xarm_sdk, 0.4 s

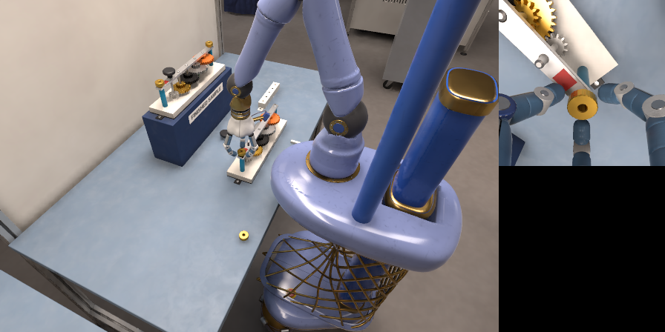R 361 17 123, 0 0 -100, -38 93 0, 38, tips 0 -27 146, 23 13 147, -23 13 146. Base. Camera -8 682 822, 32 -62 -71, -89 -45 0
arm.set_servo_cartesian([361.1, 17.1, 123.3, -179.8, 0.0, -157.7])
arm.set_gripper_position(225)
arm.move_thumb(0.0, -27.3, 146.3)
arm.move_index(22.8, 13.2, 146.7)
arm.move_middle(-23.3, 13.2, 146.4)
base.move(0.0, 0.0, 0.0)

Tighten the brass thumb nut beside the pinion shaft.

arm.set_servo_cartesian([360.5, 16.9, 122.7, -179.9, -0.1, -104.4])
arm.set_gripper_position(226)
arm.move_thumb(0.0, -27.4, 146.3)
arm.move_index(22.4, 13.3, 146.3)
arm.move_middle(-22.7, 13.5, 146.3)
base.move(0.0, -0.1, 0.0)
